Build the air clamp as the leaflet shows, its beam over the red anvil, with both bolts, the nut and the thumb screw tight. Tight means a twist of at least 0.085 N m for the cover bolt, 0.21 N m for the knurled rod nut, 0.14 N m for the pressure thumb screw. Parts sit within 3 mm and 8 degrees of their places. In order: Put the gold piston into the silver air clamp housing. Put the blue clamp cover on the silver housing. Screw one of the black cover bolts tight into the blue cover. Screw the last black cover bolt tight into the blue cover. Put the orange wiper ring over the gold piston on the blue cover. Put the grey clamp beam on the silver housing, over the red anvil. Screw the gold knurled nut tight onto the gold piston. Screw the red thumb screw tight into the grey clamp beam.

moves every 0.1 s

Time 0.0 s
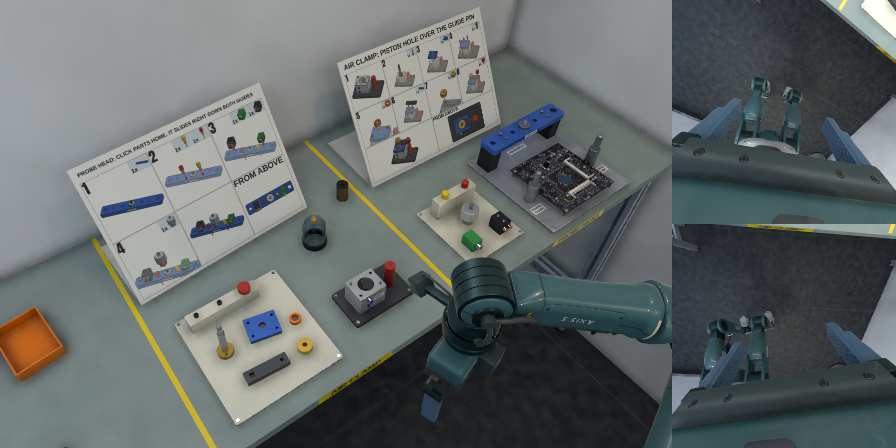C549 R538689342500600499560501580110e611652340 L475666276500600500560500580110e439633215

hold
B503501498
B512502493
B524504485
B536505478
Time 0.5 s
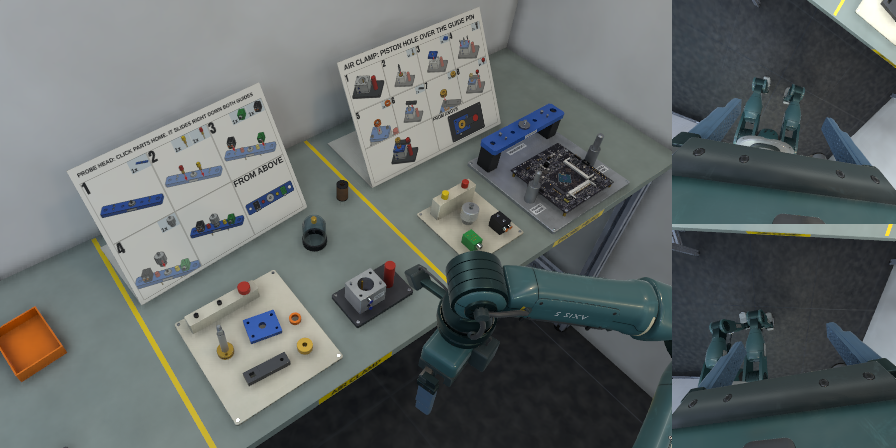C549 R536689346500600500563501578110e609652340 L471666281500600500563500578110e435633219

B546507473
B553508469
B559508465
B563508462
B563509461
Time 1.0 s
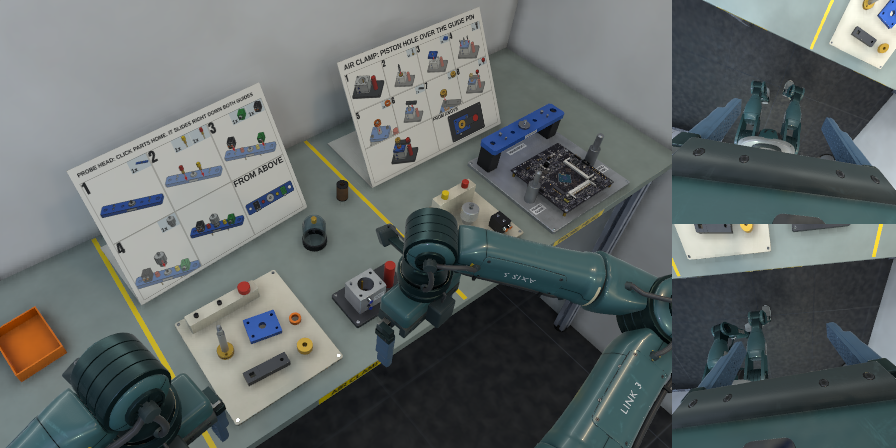C549 R525689363500600500572501569110e598652347 L452666308500600500572500569110e409633249

B561509463
B558508465
B552507469
B543506474
B533505479
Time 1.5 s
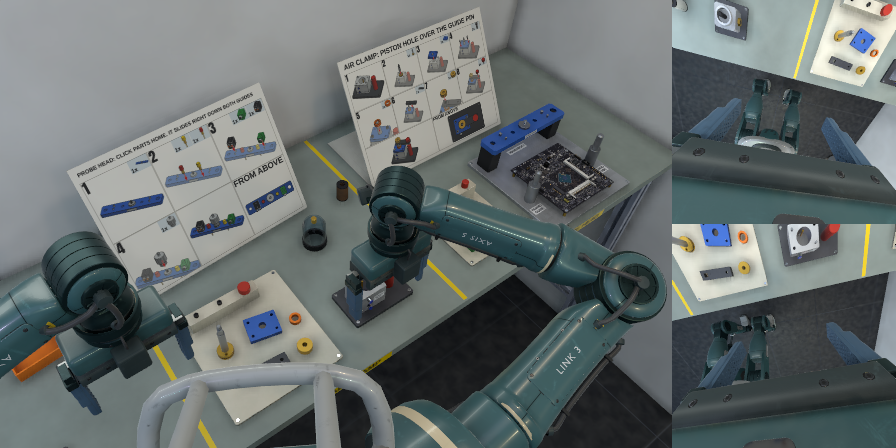C549 R517689379500600499580501560110e587652356 L438666333500600500580500560110e388633282

B523504486
B511502493
hold
hold
hold
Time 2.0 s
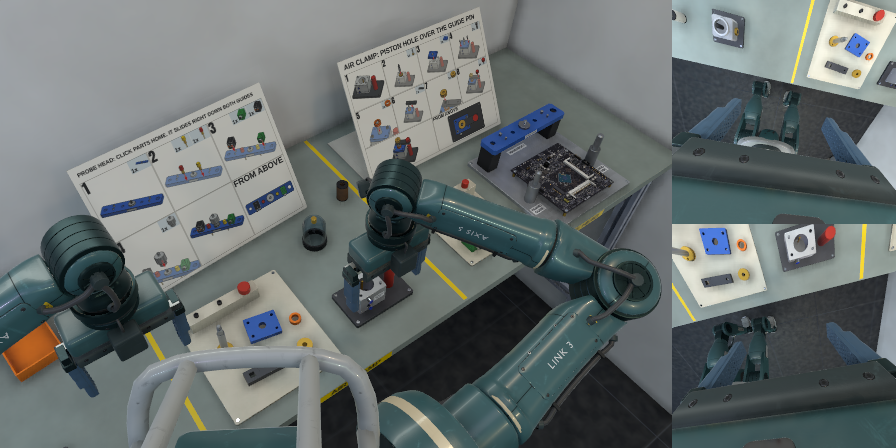C549 R517689381500600500581501558110e585652357 L437666337500600500581500558110e384633289

hold
hold
hold
L494500496e496495492
L487500491e491492483
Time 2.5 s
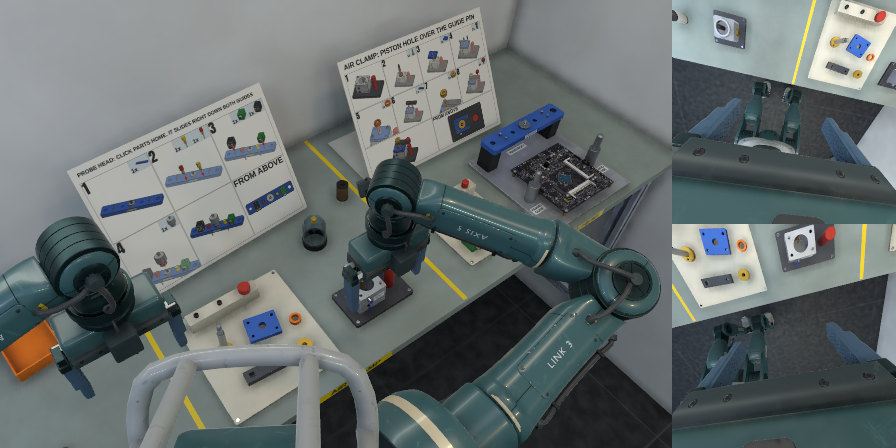C549 R516689381500600499581501558110e585652357 L435666336500600500581500558110e383632287

L478500485e485493475
L471500480e481493468
L465499476e478498464
L463499474e477506464
L464500475e479510467
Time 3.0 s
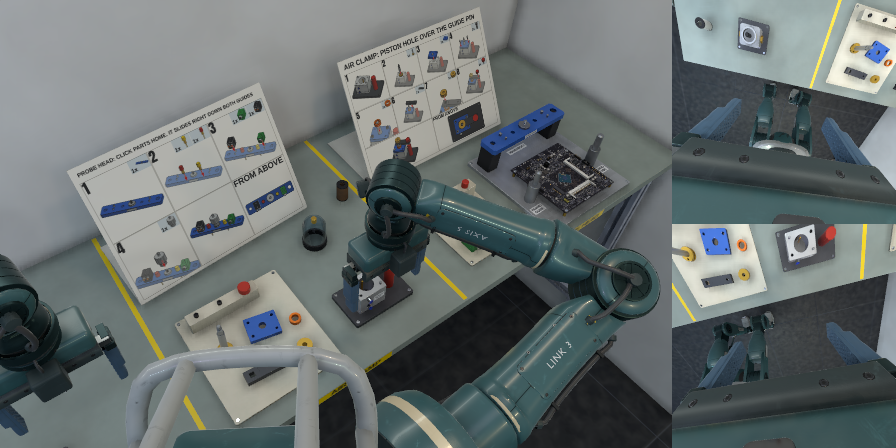C549 R516689381500600499581501558110e585652357 L418666324501600500581499558110e373631270

L467500477e483509470
L476500483e490503475
L484500489e496497480
L492500495e499496489
hold
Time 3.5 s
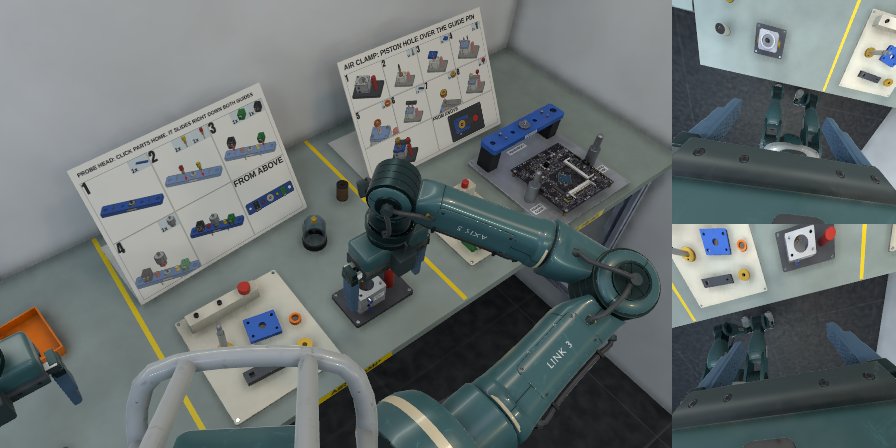C549 R516689381500600500581501558110e585652357 L408666317500600500581500558110e367632258

hold
hold
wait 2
R501501500500501501500
R501502501499503502500
R502503501498504502500
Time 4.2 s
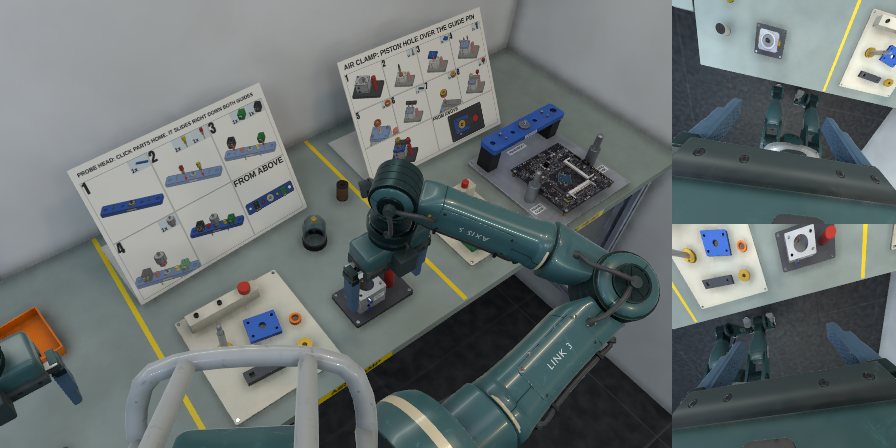C549 R517690381498600499582502557110e586654357 L408666317500600500581500558110e367632258

R502503501498505502500e505506497
R502504501498506503500
R501505501497507504500e505514498
R500507500497508505500e504516498
R498508500496508506500e503519499
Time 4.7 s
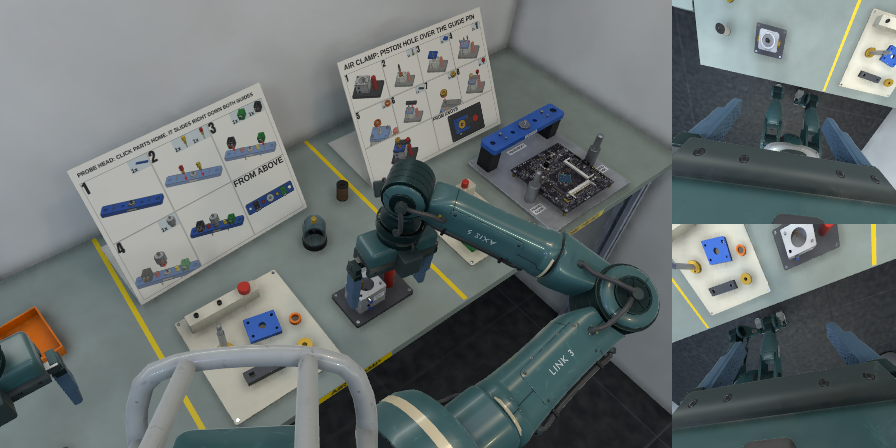C549 R517692382491599495588510546110e588660356 L408666317500600500581500558110e367632258

R495509500495508506500
R492509500495508506500
R489509499494507506500e497523505 Le500500501
R486510498494506506500e494525507
R481509497494505506500e490525510 L500500500
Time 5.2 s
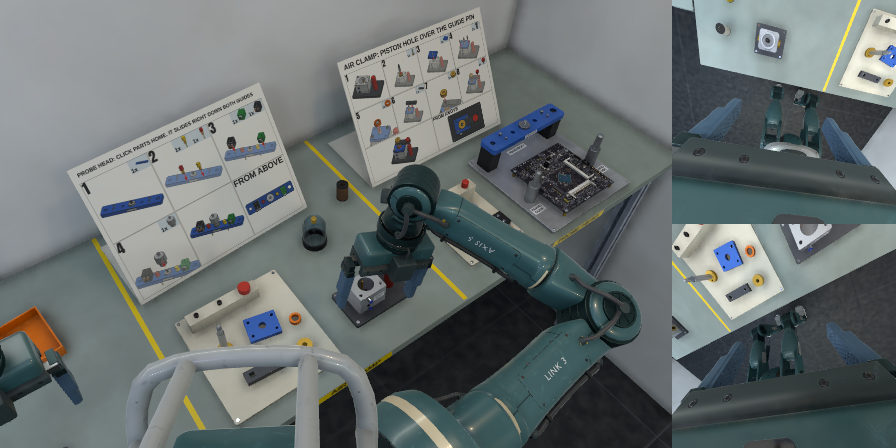C549 R512697381478597487592525532110e587672358 L408666317500600500581500558110e367632258

R478508496493505505500e487523512
R474506496493503504500e483520515
R471504494494502504500e479517517
R469502493495501503500e477513518
R467500491496499502500e474510519
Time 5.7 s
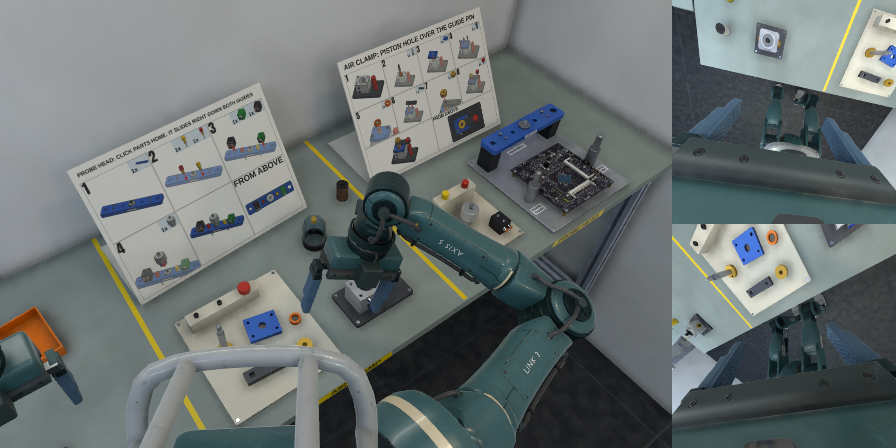C549 R498700378471593476591535523110e576683367 L408666317500600500581500558110e367632258

R467498490497498500500e471506520
R467497489498498499500e470501520
R468496488499498498500e470495519
R470495488501497497500e468491518
R472494488503497496500e470487516
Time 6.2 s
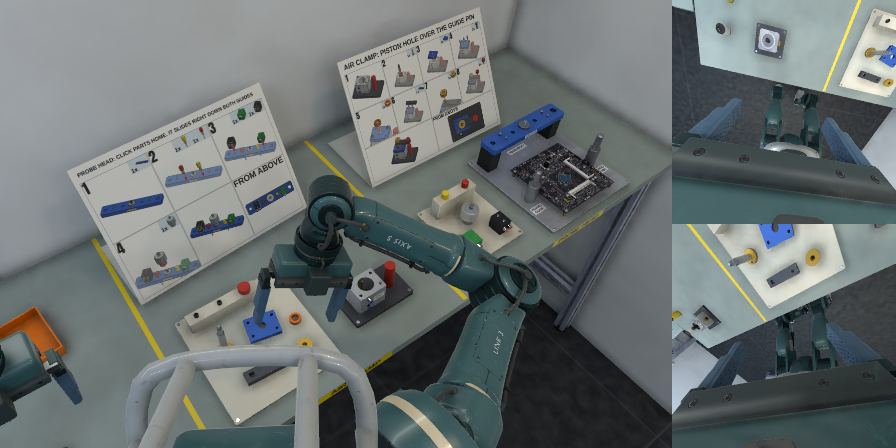C549 R480698372475593473591532526110e560682377 L408666317500600500581500558110e367632258

R474493488504497495500e469483515
R477493489505498494500e471480513
R480494490506499494500e473477510
R483494491506499494500e477478508
R486494492507500494500e478477506 Le500502500
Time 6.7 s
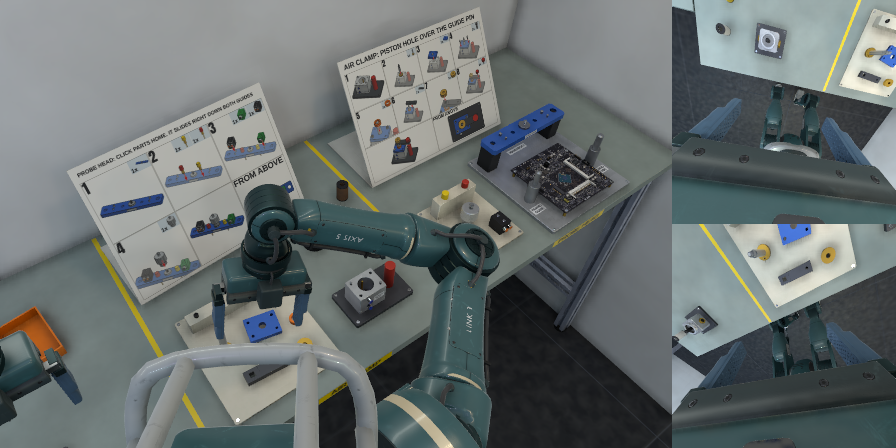C549 R468695366487597482593518532110e544671384 L408666317500600500581500558110e367632258

R489495494507500494500e481479504
R491495496507500495500e484479502
R493496497507501495500e487481501
R494496498506501496500e488483500
R495496499505501497500e490484499
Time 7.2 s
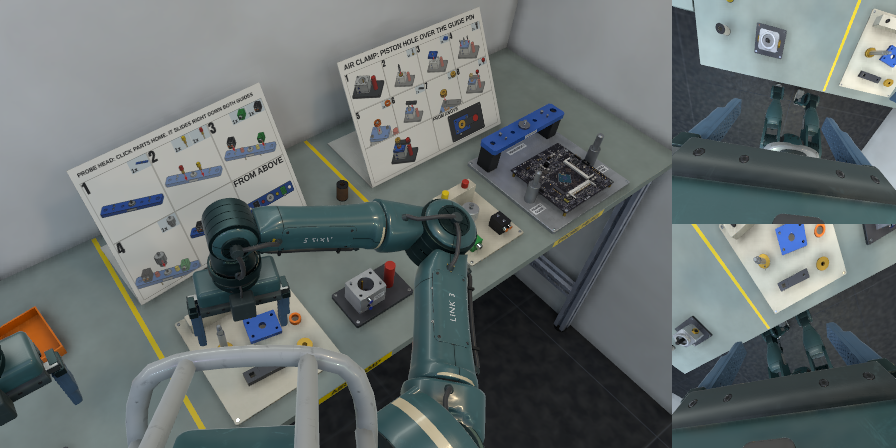C549 R463693364497600495594504533110e534660385 L408666317500600500581500558110e367632258

R497498500504501498500e494489499
R498499500503501498500
R499499500
R499499500501500500500
R500500500
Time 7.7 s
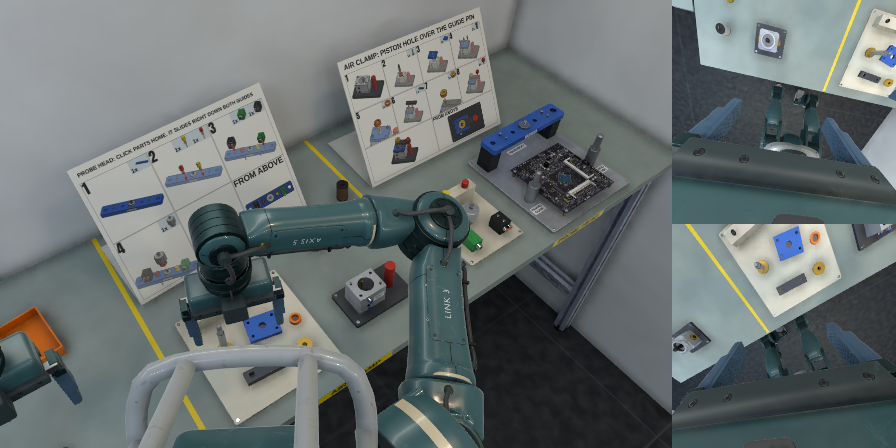C549 R462692364500600500595500532110e532657385 L408666317500600500581500558110e367632258

hold
hold
R495500506500500500460e500493499
R490501513500499500460e497488498
R483506522500499500460e490493499
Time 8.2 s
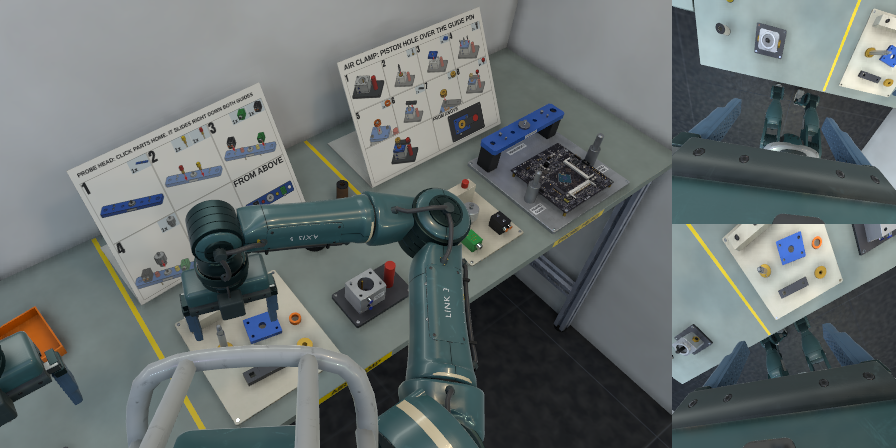C549 R460692366500600500595500532096e531654384 L408666317500600500581500558110e367632258

R478513529500499500460
R477522531500499500460
R479530529500499500460
R482537524500500500465
R486541519
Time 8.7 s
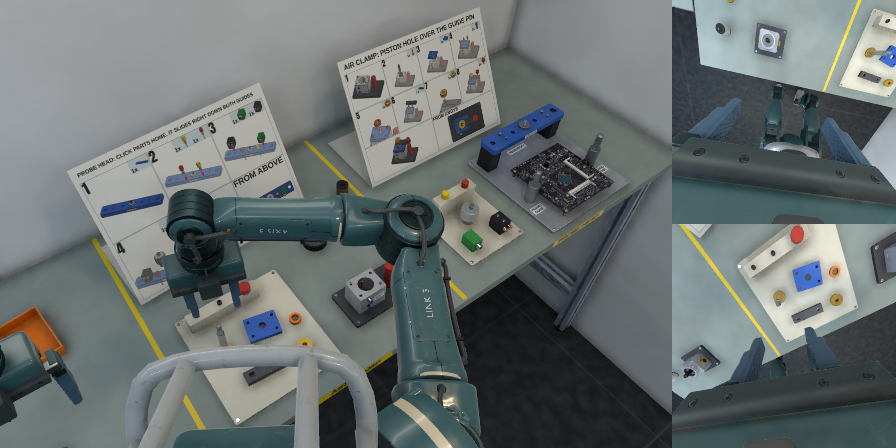C549 R449705382501600500594500533051e523660385 L408666317500600500581500558110e367632258

R491538513500499501500
R495533507
R498524503
R499515501
R500507500
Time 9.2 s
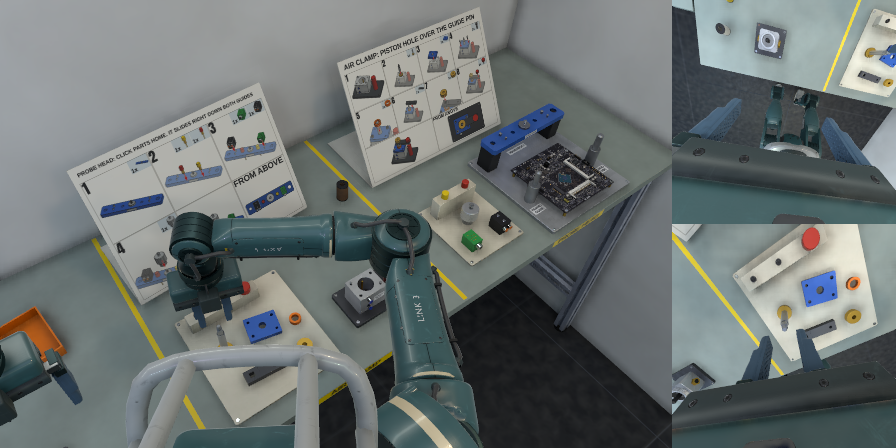C549 R446721385500600500594500534034e521667385 L408666317500600500581500558110e367632258

hold
R500500500
hold
R500501500
R500506500
R500513501
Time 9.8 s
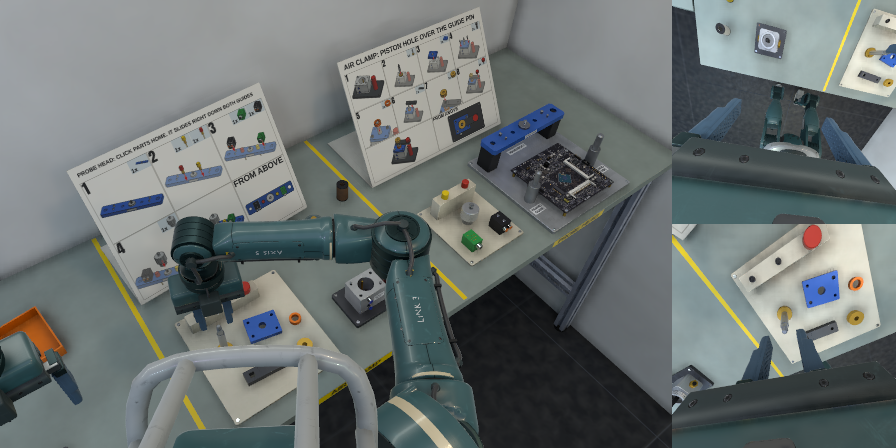C549 R446723385500600500594500534034e521668385 L408666317500600500581500558110e367632258

R500521501
R501526501
R500524500
R500517500
R500511500501500500500
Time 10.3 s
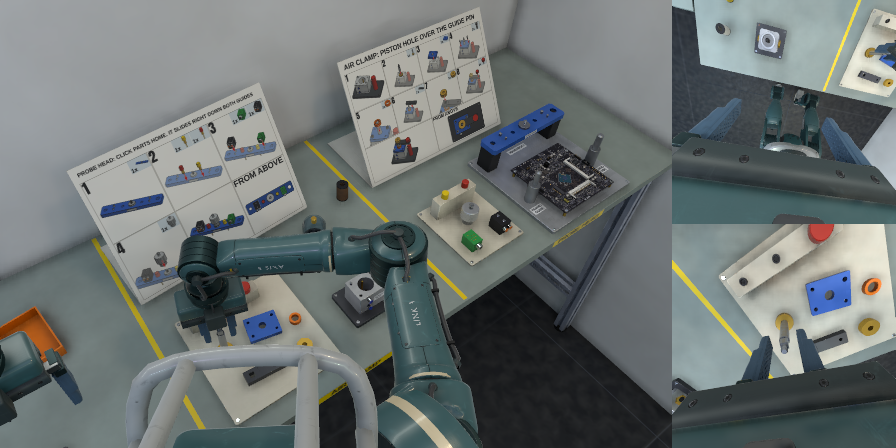C549 R446734386500600500594500534034e521673385 L408666317500600500581500558110e367632258

R500508500
hold
R500501500
hold
hold
R500500500500500500466
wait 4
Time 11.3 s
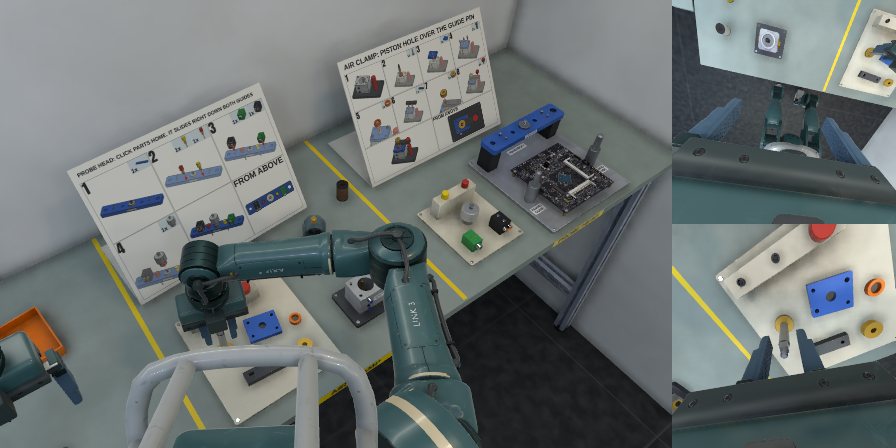C549 R446736386500600500594500534030e521674385 L408666317500600500581500558110e367632258

hold
hold
hold
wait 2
R500498500
R500494500
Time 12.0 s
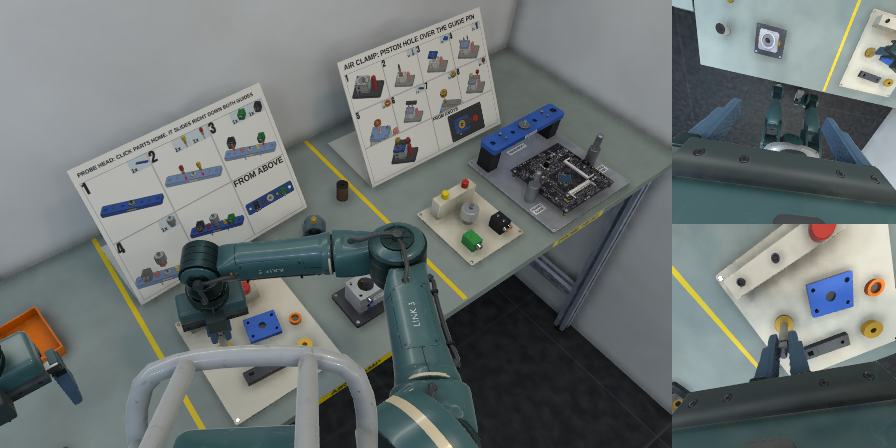C549 R446736386500600500594500534013e521674385 L408666317500600500581500558110e367632258

R500489500
R500487500
R500489500
hold
R500498500
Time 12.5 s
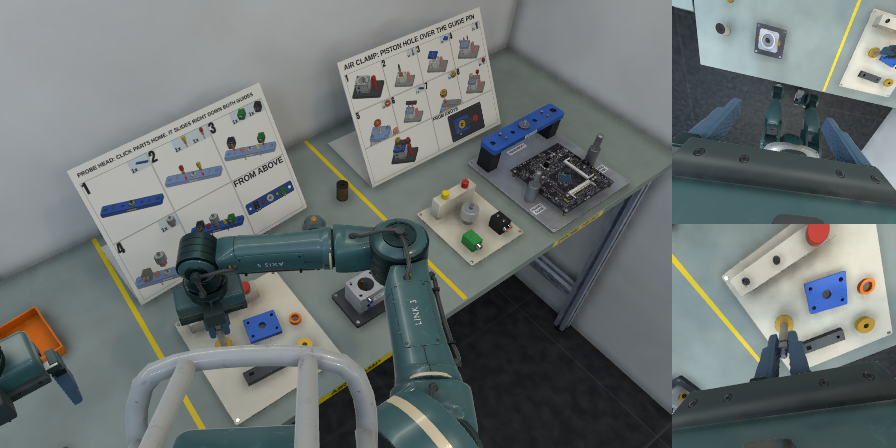C549 R446731386500600500594500534013e521672385 L408666317500600500581500558110e367632258

hold
hold
R502492501500508500500
R506483503500519500500e505488501
R518476508500532500500
R530474514499543500500
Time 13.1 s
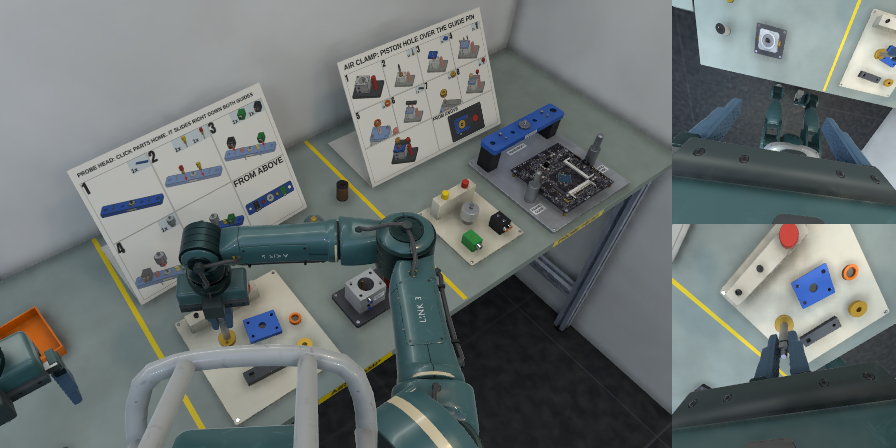C549 R450725387500600501600500507013e525668386 L408666317500600500581500558110e367632258

R539477518499549500500
R543482520500551499500
R545487520500552499500
R545490521500552500500
R546492522500552500500
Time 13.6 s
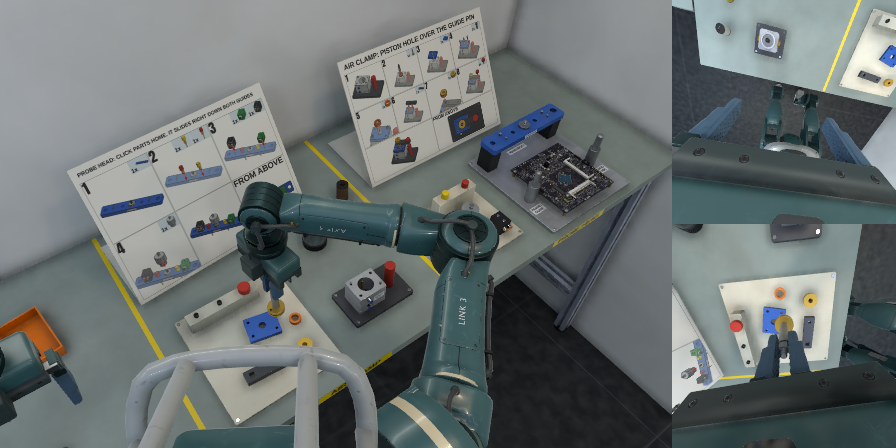C549 R473716398500600500562500422013e547665383 L408666317500600500581500558110e367632258

R546494521500551500500
R546496521500551499500e533496487
R546498521500552499500
R546500521500552500500
R545503521500550500500
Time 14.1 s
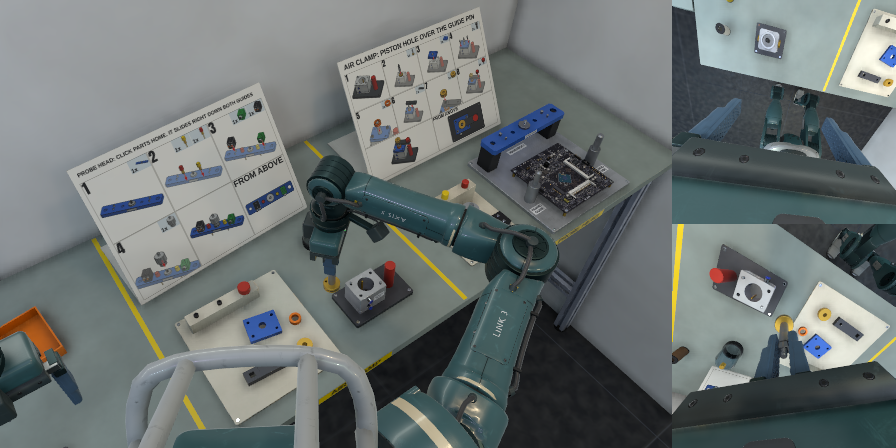C549 R498714410500600500469499405013e565665376 L408666317500600500581500558110e367632258

R540505519500545499500
R532507515500538499500
R519510509501528499500
R507511503501517500500
R501507501500508500500
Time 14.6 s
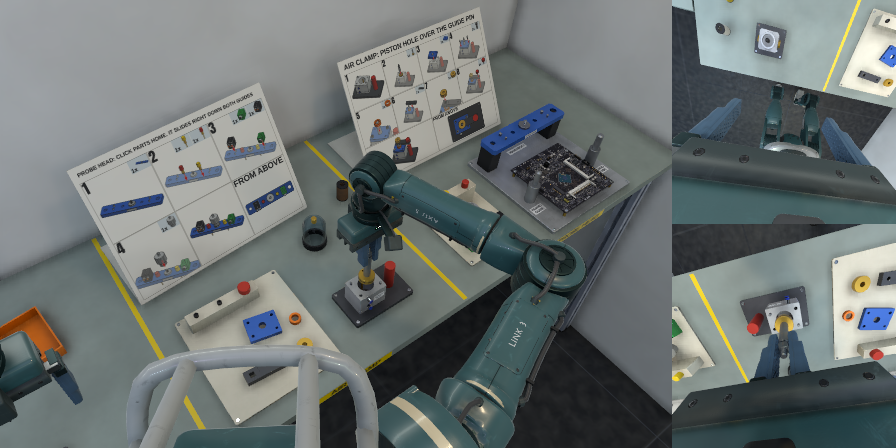C549 R512719417500600500419500441013e572667371 L408666317500600500581500558110e367632258

hold
hold
hold
R499502499
R498506499
R499509499
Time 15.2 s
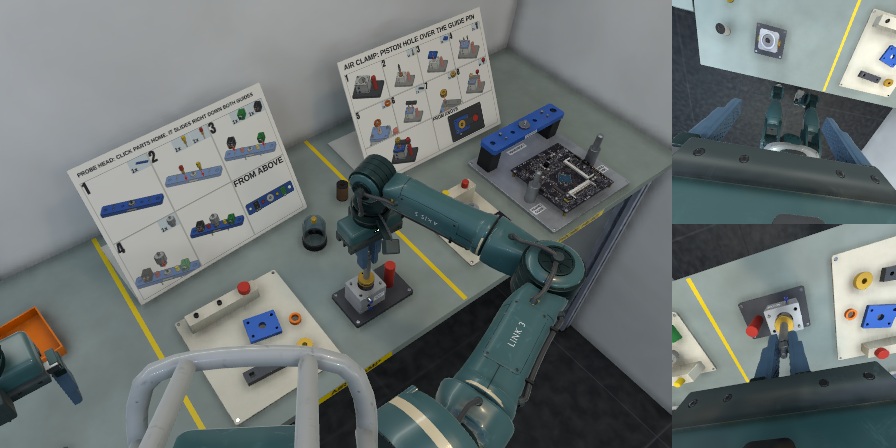C549 R512721417500600500418500443013e572668372 L408666317500600500581500558110e367632258

R499509500
R500508500
R500507500
hold
hold
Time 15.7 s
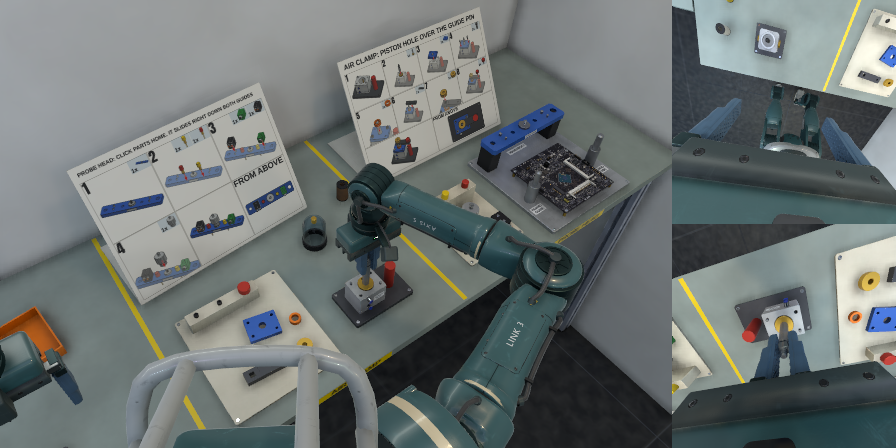C549 R512725417500600500418500443013e572668372 L408666317500600500581500558110e367632258

hold
hold
R500506500
R500513500
R499515500
R500513500
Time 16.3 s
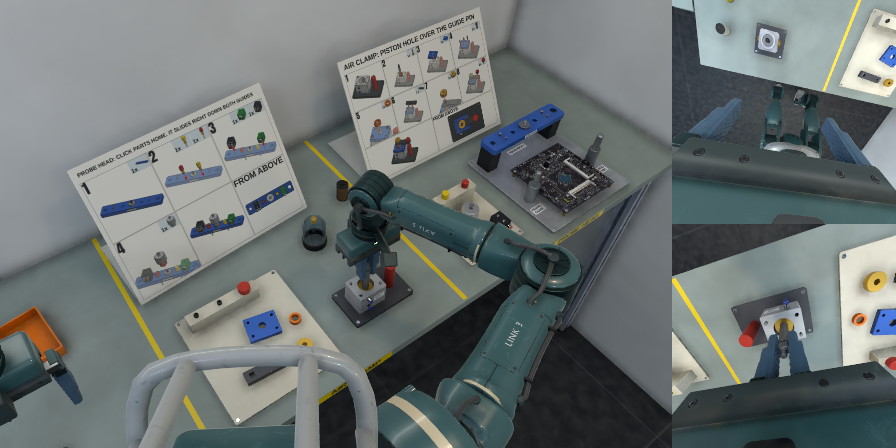C549 R512729417500600500418500443013e572669372 L408666317500600500581500558110e367632258

R500510500
R500507500
hold
hold
hold
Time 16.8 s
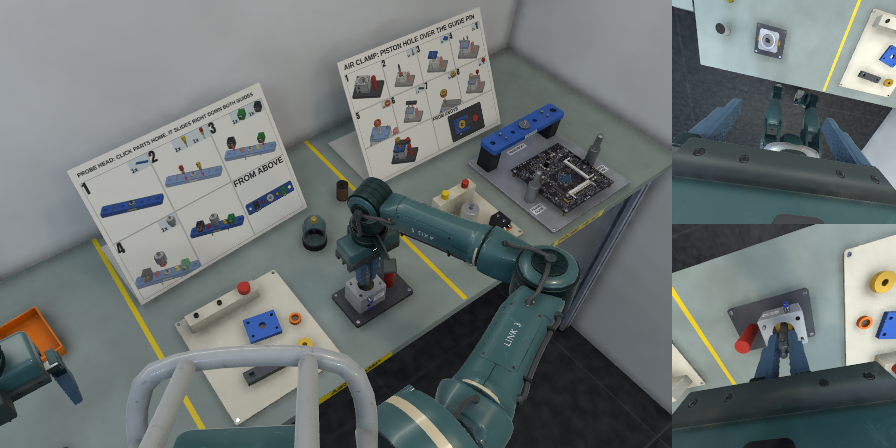C549 R512733417500600500418500443013e572670372 L408666317500600500581500558110e367632258

R500500500500500500540
R500500500500500500540
R500499500500500500540
R500499500500500500540
R500500500500500500537
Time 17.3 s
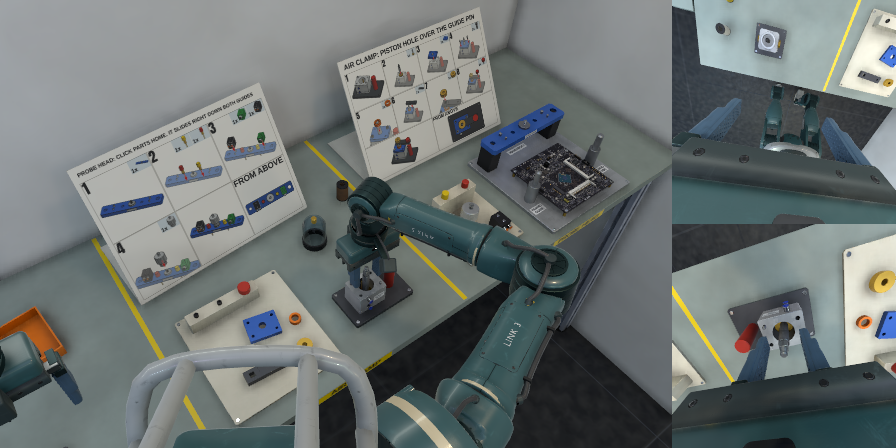C549 R512733417500600500418500443046e572670372 L408666317500600500581500558110e367632258

hold
hold
hold
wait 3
R500499500
R500494500
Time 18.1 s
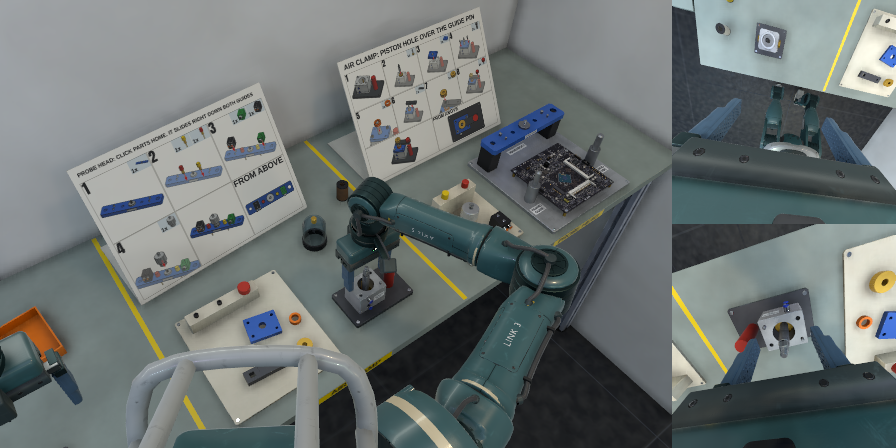C549 R512733417500600500418500443070e572670372 L408666317500600500581500558110e367632258

R500485500
R495477498500496500500
R487470496500489500500e494490504 Le500500500
R475474491500480500500
R461487486500473500500
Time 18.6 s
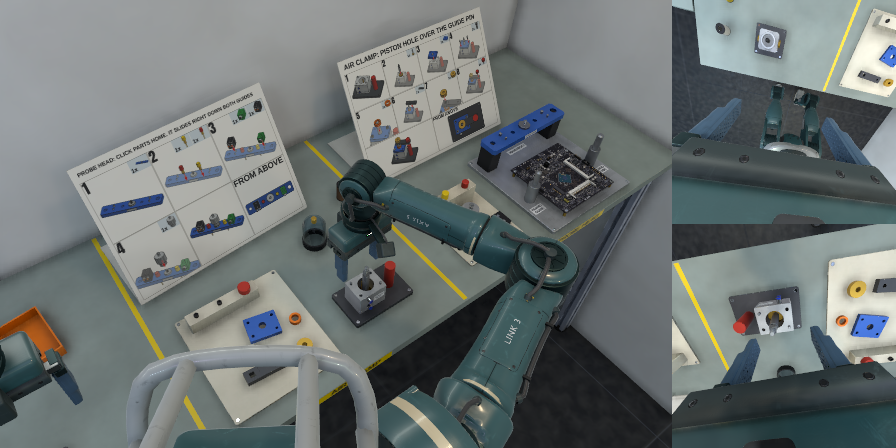C549 R506721415500600500429500430070e569667373 L408666317500600500581500558110e367632258

R452499483500469500500
R450505483500467500500
R451508483500468500500
R452512483500468500500
R454518484500468500500
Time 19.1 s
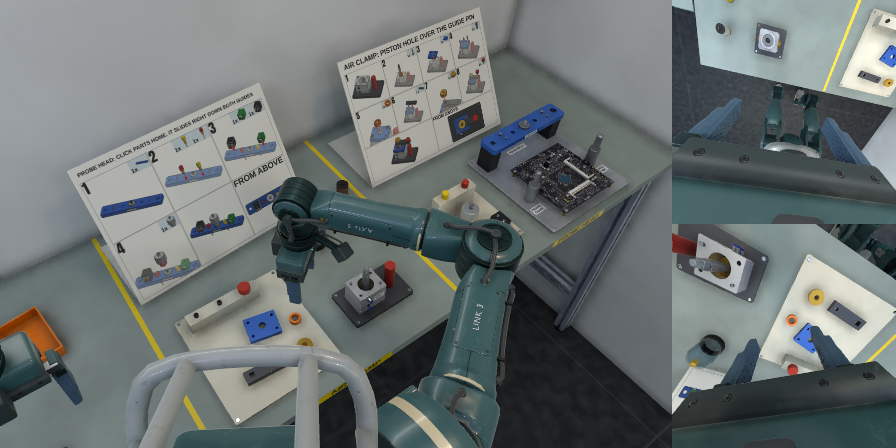C549 R480723405500600500482500402070e551668382 L408666317500600500581500558110e367632258

R457525485500468500500e464505510
R464530488500470500500
R474531492500473501500
R485529495500479501500
R494521497500486501500
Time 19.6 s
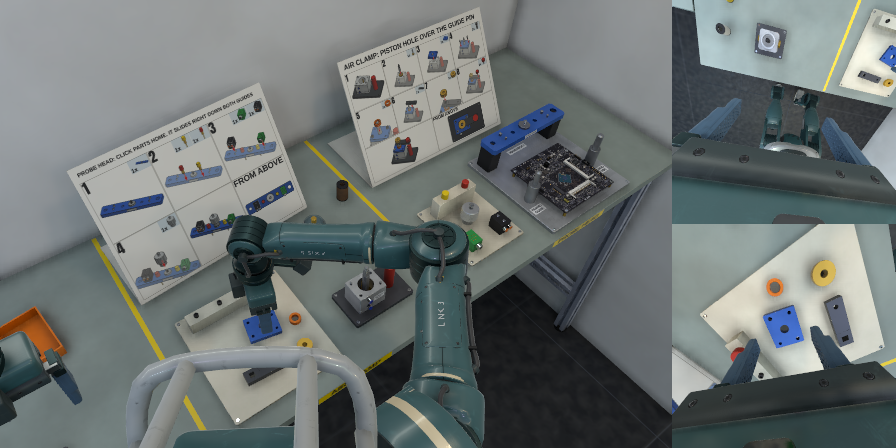C549 R463739399500600500534500406070e536673385 L408666317500600500581500558110e368632258

R498512499500492500500
hold
R500501500
hold
hold
hold
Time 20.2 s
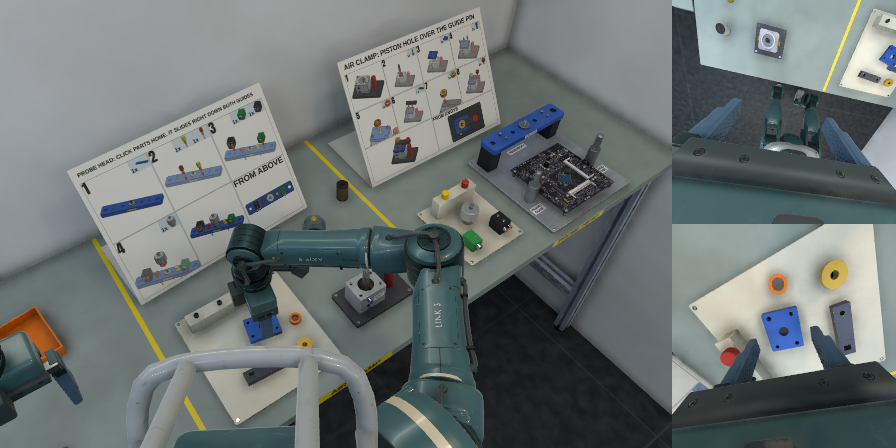C549 R462742399500600500541500409070e535674385 L408666317500600500581500558110e367632258

R500506500
R500512500
R500515500
R499514500
R499511500
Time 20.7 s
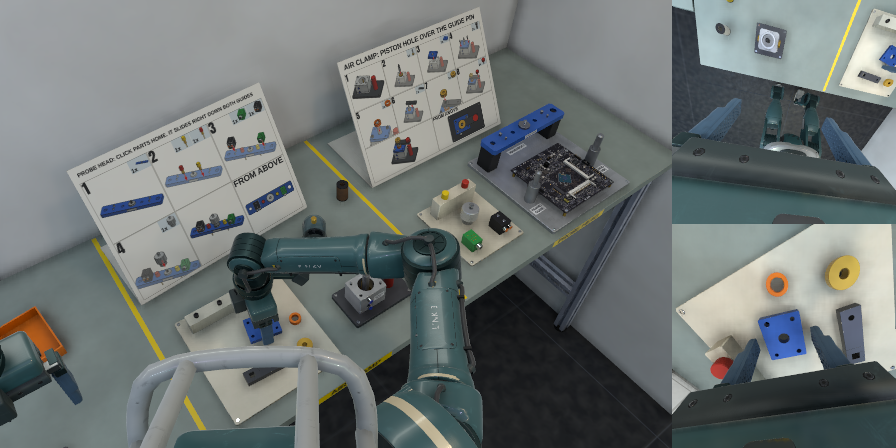C549 R462748399500600500541500409070e534677385 L408666317500600500581500558110e367632258

R500508500
hold
R500501500
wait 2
R500500500500500500460
R500500500500500500460
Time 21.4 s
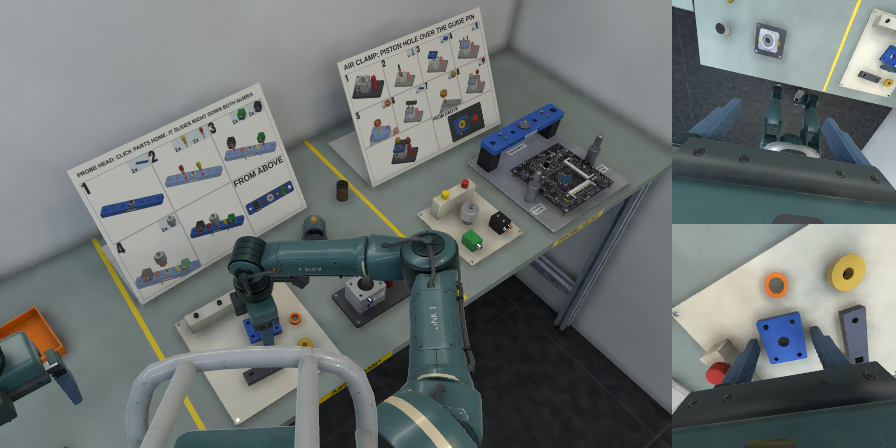C549 R462750399500600500541500409064e534678385 L408666317500600500581500558110e367632258

R500500500500500500460
R500500500500500500460
R500500500500500500490
R500500500500500500490
R500497500500500500490
R500493500
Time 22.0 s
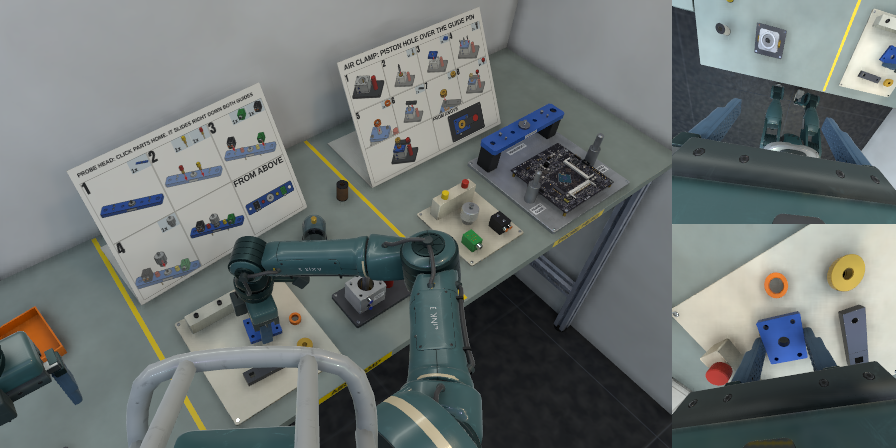C549 R462750399500600500541500409051e534678385 L408666317500600500581500558110e367632258

R500489500500500501500
R500488500
R500490500
hold
hold
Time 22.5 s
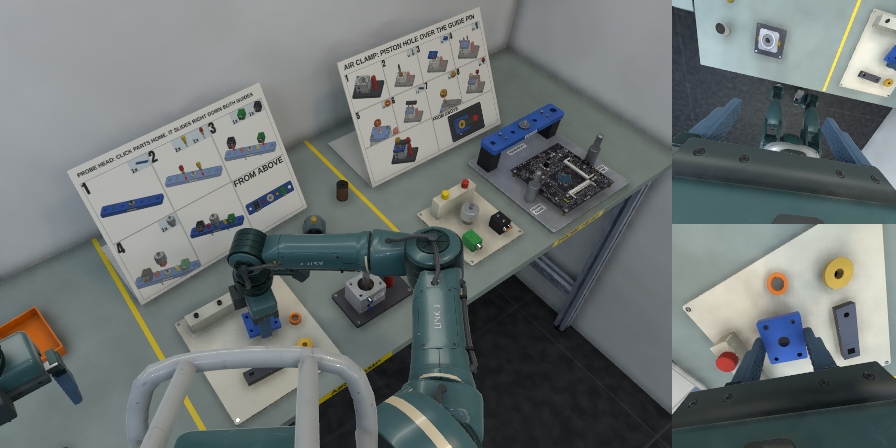C549 R462745399500600500541500409051e535676385 L408666317500600500581500558110e367632258

hold
R501490500500499500500
R504479501500498500500
R513467505500497500500
R523460508500495500500
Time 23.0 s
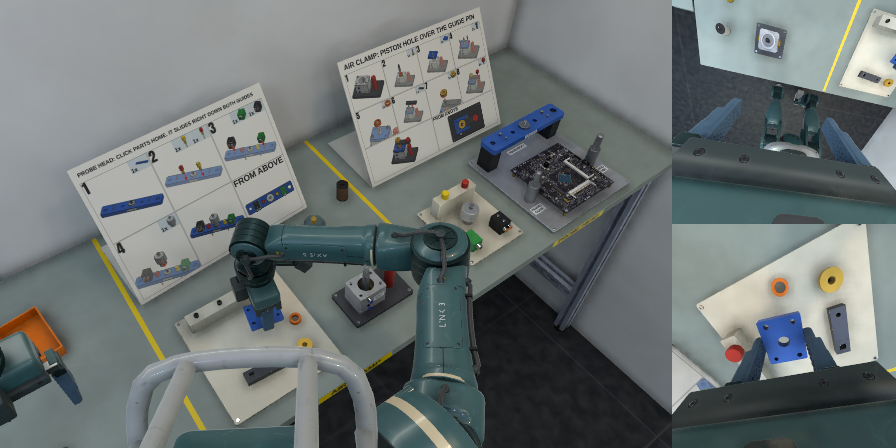C549 R465736400500600500543500410051e538672385 L408666317500600500581500558110e367632258

R533462512500495500500
R541468514500495499500
R546476516499495499500
R549483517499495500500e538492486
R551489518500495500500
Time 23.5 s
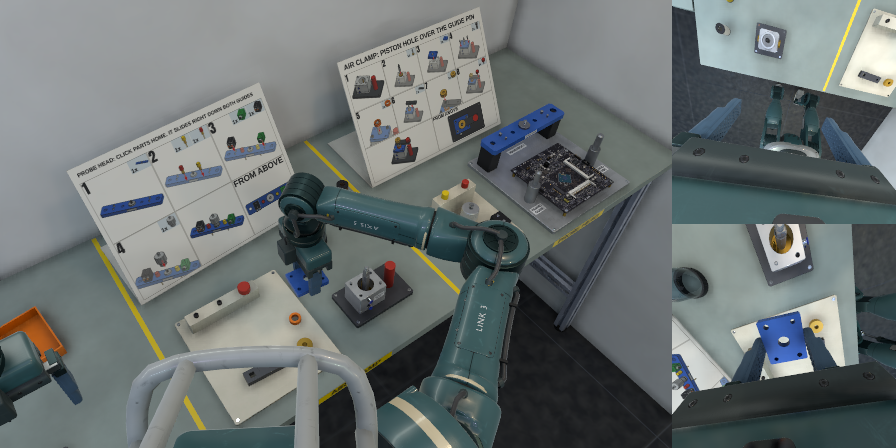C549 R487720408499600500552500414051e557667380 L408666317500600500581500558110e367632258

R550493517500495499500
R546497516500495499500
R540501514500496500500
R529504510500497500500
R517505506
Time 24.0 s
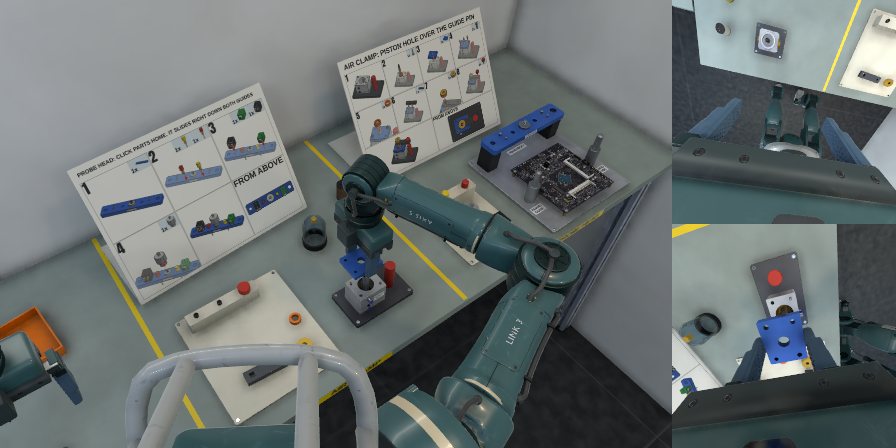C549 R510720416499600499559500419051e571667372 L408666317500600500581500558110e367632258

R507504503
hold
R500500500
hold
R500500500
R500504499
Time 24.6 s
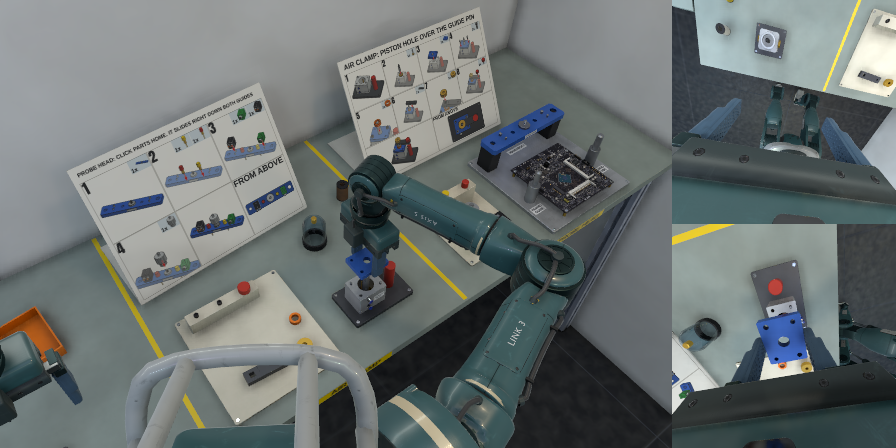C549 R512721417500600500559500419051e572667372 L408666317500600500581500558110e367632258

R499508498500499500500
R499511499
R500512500
R500511500
R500509500
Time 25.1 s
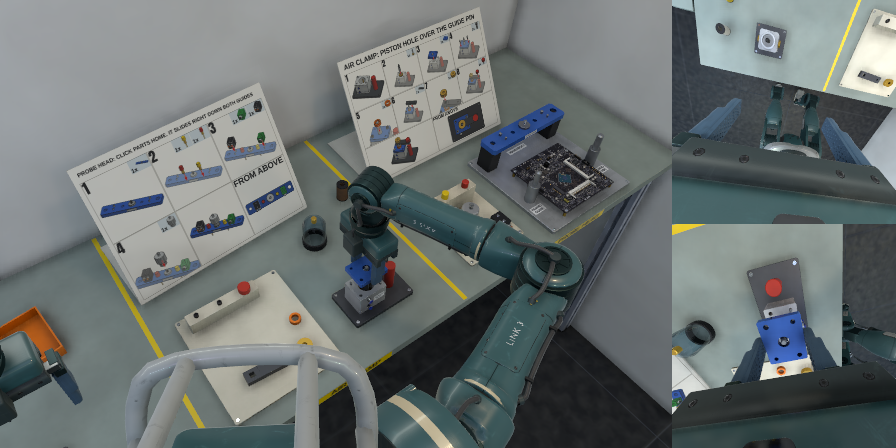C549 R512727417500600500560500420051e572668372 L408666317500600500581500558110e367632258

R500505500
hold
hold
R500507500
R500514500
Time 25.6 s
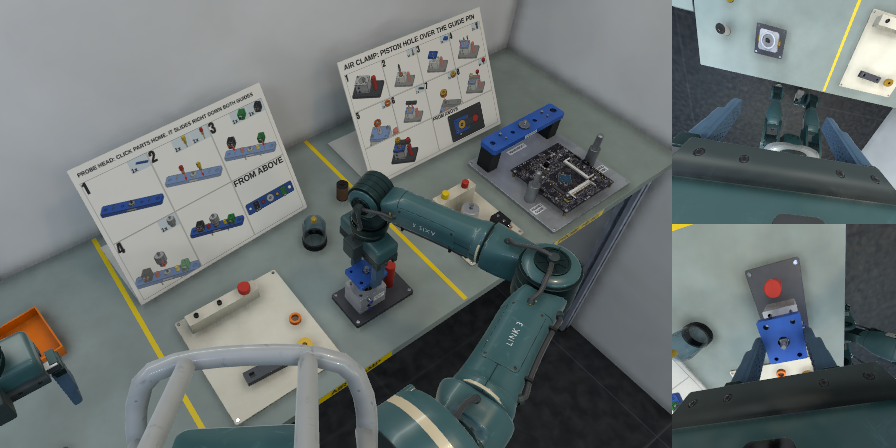C549 R512730417500600499560500420051e572669372 L408666317500600500581500558110e367632258

R499517500
R500516500
R500513500
R500508500
R499504500
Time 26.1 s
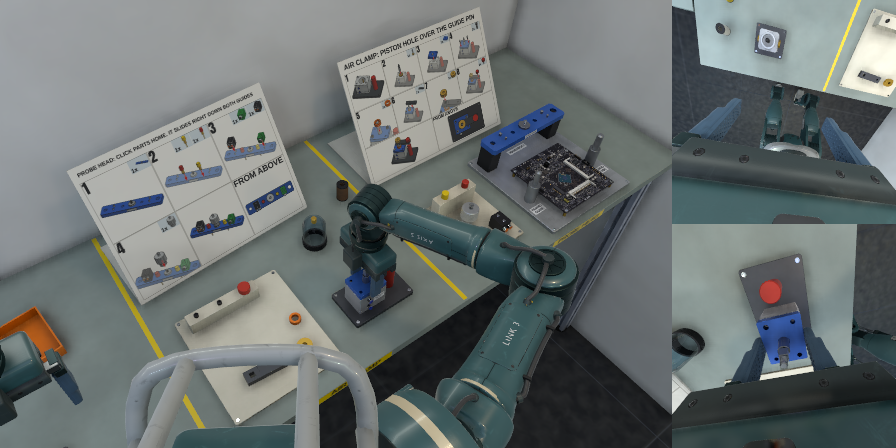C549 R512737417500600500560500420051e572671372 L408666317500600500581500558110e367632258

hold
hold
R499500500501500500514
R499499500501500500509
R500499500500500500500
